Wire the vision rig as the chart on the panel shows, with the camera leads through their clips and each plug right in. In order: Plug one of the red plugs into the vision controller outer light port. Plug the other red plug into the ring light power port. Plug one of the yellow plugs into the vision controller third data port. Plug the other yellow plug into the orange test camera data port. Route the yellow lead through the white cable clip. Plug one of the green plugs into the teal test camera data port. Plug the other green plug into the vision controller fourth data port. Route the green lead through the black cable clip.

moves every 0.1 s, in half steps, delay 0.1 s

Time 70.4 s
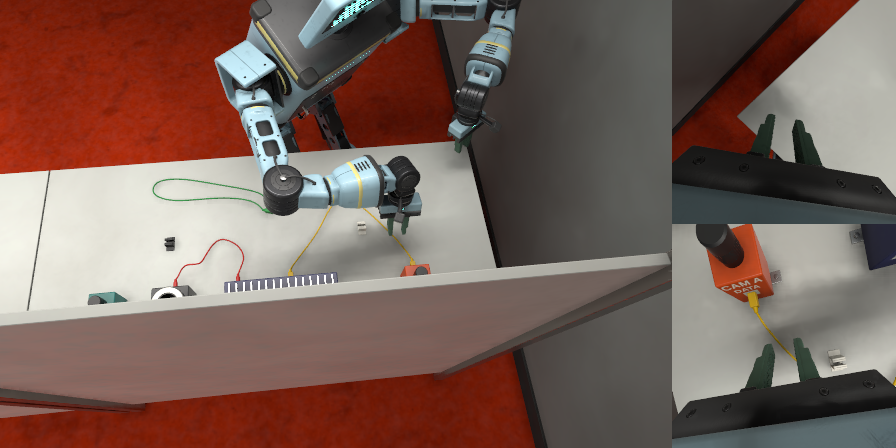C566 R549812381504593464401500490028e472752383 L604812454511598486425499434026e623745533

B489482482
B486476475
B483471471
B482469468
B482468468
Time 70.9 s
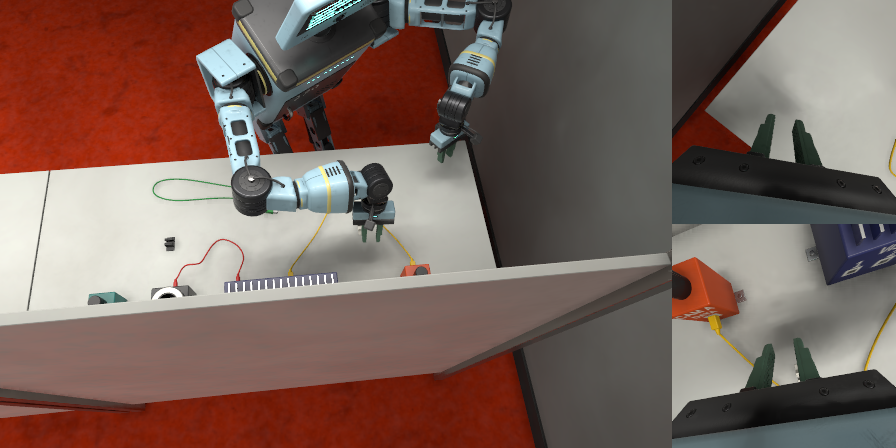C566 R526812374501593464400500497028e450752382 L587812443510598486420499440026e612745520

B482470469
B484473472
B487479477
B491485484
B496492492
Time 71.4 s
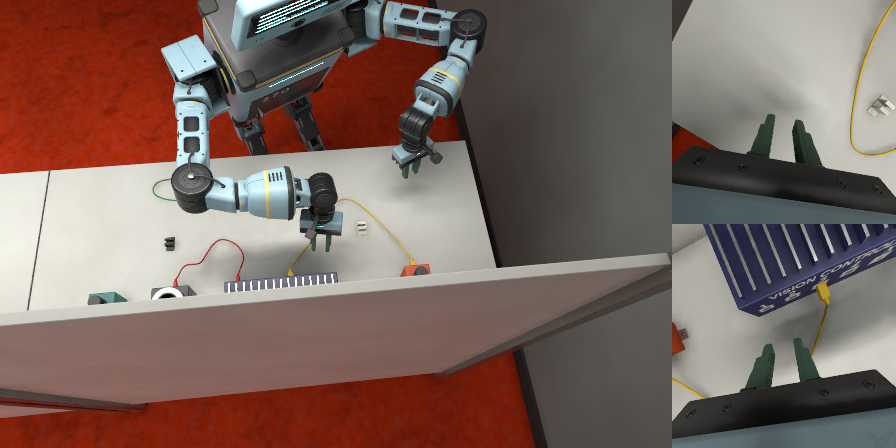C566 R492812367497593464400501508028e418752384 L560812429509598485414500449026e594745503

hold
hold
hold
hold
hold
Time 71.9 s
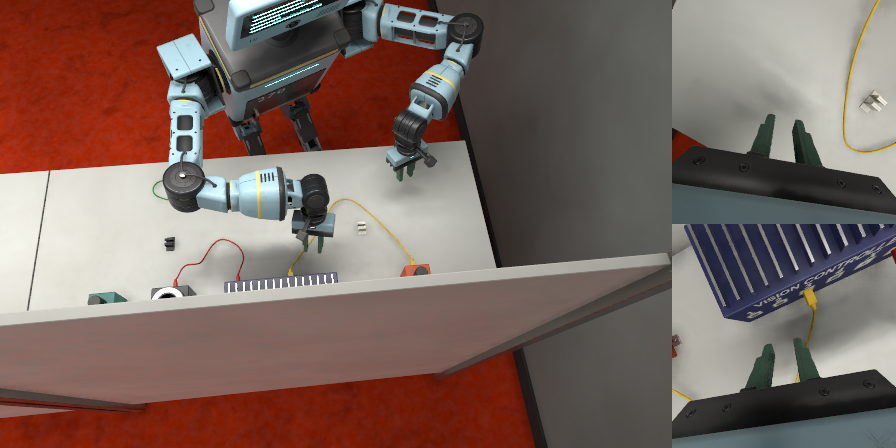C566 R489812367497593464400500510028e414752384 L558812428508598485413499450026e592745501

hold
hold
R507502513506506500500 L494502489504496501500
R511504528510514499497 L489502474507492504500
R518506541516520496500 L482504459511488509500
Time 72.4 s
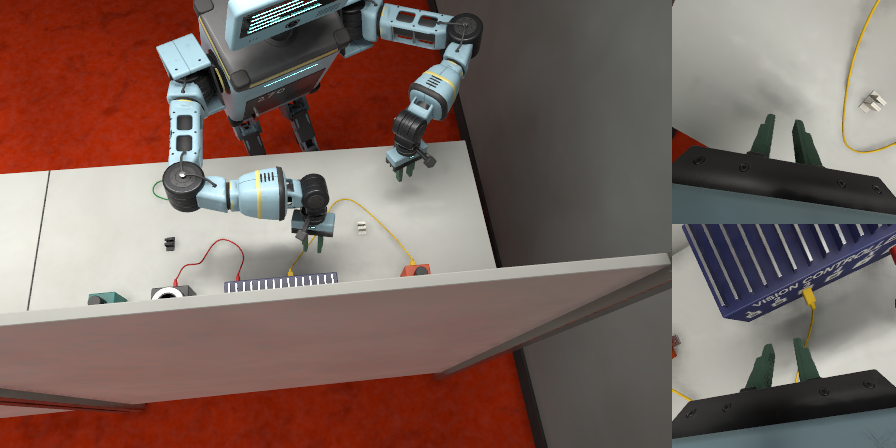C566 R489812368496594466401500512028e415752384 L557812427508599486414500449026e591745500

R525506554521526496500 L479508450514486509497
R528506560523528495500 L475508446515484510500
R529508561521528493500 L474506445514482511500
R528508560521528493500 L474506445514482511500
R528506560521528490500 L475506443514484511500
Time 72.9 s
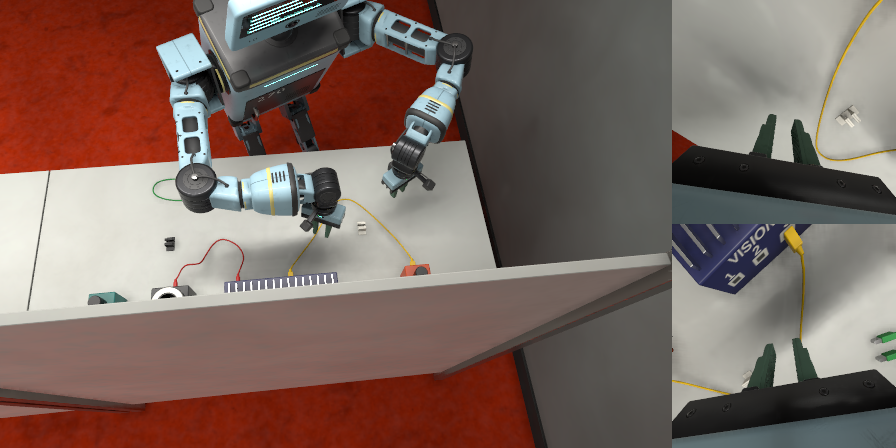C566 R495814382495599484406500535025e422755385 L551814413500600499422500438023e583747483

R528506560521528490497 L475508443514484511500
R530506560520528489500 L475514446513484513497
R532506558520528486500 L481524457510488510500
R530508557520528486500 L486532469507490507500
R528518554517526486500 L492532483
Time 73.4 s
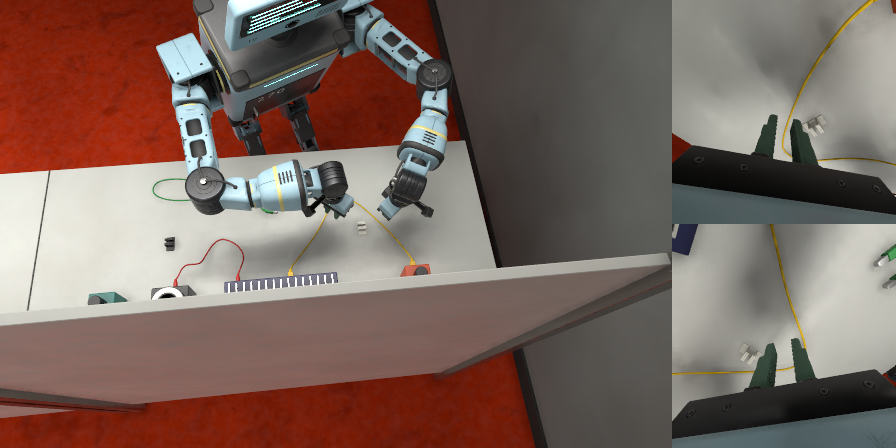C566 R504816399503600504419500559022e426761386 L545817399488599512432500427020e569754467

R526530547513522487500 L496526493
R518534530509516492500 L501516499
R507532513
R500520503501502499500
hold
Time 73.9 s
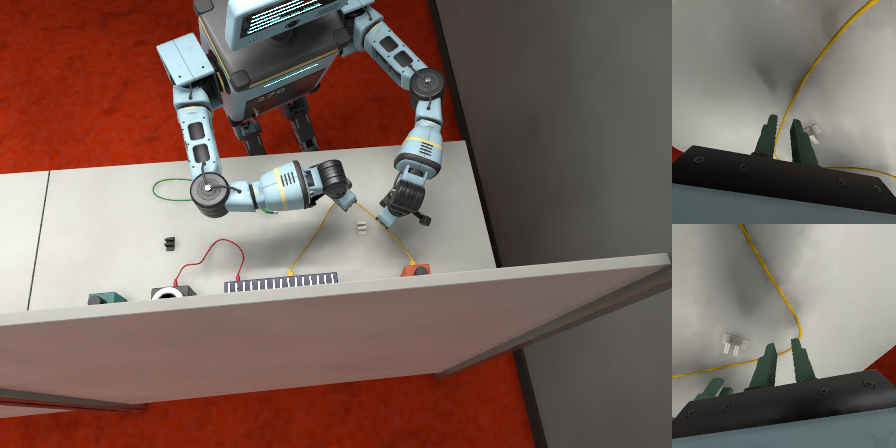C566 R509823409513598513431500572022e426768387 L544823397486598513434500425020e566758464

R500500500
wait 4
R501500499
hold
hold
hold
R498502507500506500500 L497506500500502500500
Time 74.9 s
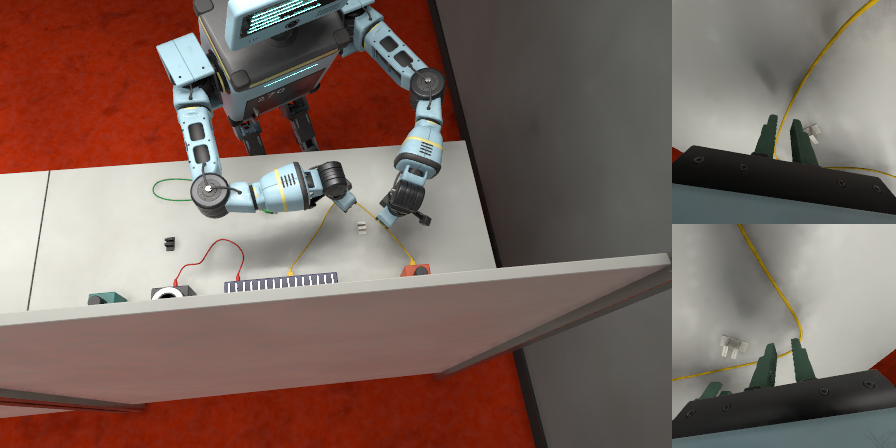C566 R509824409514598513431500572022e426768387 L544823397486598513433500425020e566758464

R496506513500512500500e496496499 L496514499500506500500
R493514518500520500500 L494524497501508501500
R491516523500526500500 L494528497500508500500
R491522525500526500500 L496526499500506500500
R493524521500522500500 L499520499
